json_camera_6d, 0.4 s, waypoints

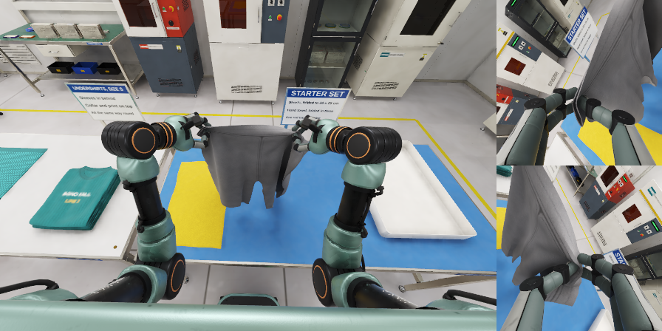R 147 -99 560, -36 -26 90, 42 -90 -9, 0, tips 0 -10 143, 12 5 143, -12 6 144. L -127 -106 559, 40 -24 88, 39 92 8, 0, tips 0 5 142, 12 -8 145, -12 -7 145. Base. Head 1 51. Camera 898, 0 -62 -79
{"right": {"position": [0.147, -0.099, 0.560], "rotation": [-0.833, -0.344, -0.434, 0.422, -0.902, -0.094], "gripper": 0.000, "thumb": [0.000, -0.010, 0.143], "index": [0.012, 0.005, 0.143], "middle": [-0.012, 0.006, 0.144]}, "left": {"position": [-0.127, -0.106, 0.559], "rotation": [0.831, -0.309, -0.462, 0.385, 0.919, 0.078], "gripper": 0.000, "thumb": [0.000, 0.005, 0.142], "index": [0.012, -0.008, 0.145], "middle": [-0.012, -0.007, 0.145]}, "base": [0.000, 0.000, 0.000], "head": [0.018, 0.897]}

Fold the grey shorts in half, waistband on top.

{"right": {"position": [0.150, -0.096, 0.554], "rotation": [-0.833, -0.340, -0.436, 0.421, -0.901, -0.101], "gripper": 0.000, "thumb": [0.000, 0.007, 0.135], "index": [0.012, -0.004, 0.139], "middle": [-0.012, -0.004, 0.139]}, "left": {"position": [-0.126, -0.103, 0.553], "rotation": [0.832, -0.308, -0.462, 0.386, 0.919, 0.082], "gripper": 0.000, "thumb": [0.000, -0.010, 0.134], "index": [0.012, 0.005, 0.139], "middle": [-0.012, 0.006, 0.139]}, "base": [-0.061, -0.037, -0.002], "head": [0.018, 0.897]}
